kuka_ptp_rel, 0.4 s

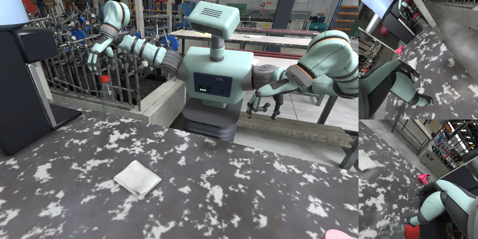R joints 153 102 -96 114 125 -108 92, 518 -335 242, 1 1 -100, 96 -27 0, 53, tips 13 6 105, 17 72 105, 3 72 105. L joints 104 83 -50 98 151 -96 3, 545 215 193, 0 0 -100, -31 95 0, 36, tips 13 -6 105, 13 -72 105, 5 -37 62. Torso joints 80. Camera 1053 154 452, -80 -29 -52, -36 93 2

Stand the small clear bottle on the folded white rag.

R: PTP_REL {A1 0.42, A2 8.62, A3 2.03, A4 3.00, A5 2.17, A6 -3.84, A7 -3.58}
L: PTP_REL {A1 -0.02, A2 -0.05, A3 -0.02, A4 -0.09, A5 -0.01, A6 -0.02, A7 -0.05}
L: GRIP(36.2)
